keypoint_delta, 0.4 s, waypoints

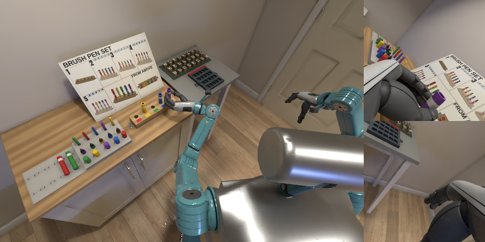R 557 602 492, 0 100 0, -10 0 99, 96, tips 15 -12 123, 21 106 124, 4 106 125. L -23 613 575, -61 3 79, 79 1 61, 13, tips 15 -32 124, 21 -60 125, 4 -60 125. Base. Camera 742, 5 82 56, 100 -6 0

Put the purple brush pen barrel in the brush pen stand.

R500500501500499498500500498 L495518544491494493510494508t501486496i500509497m500504498 B500500500
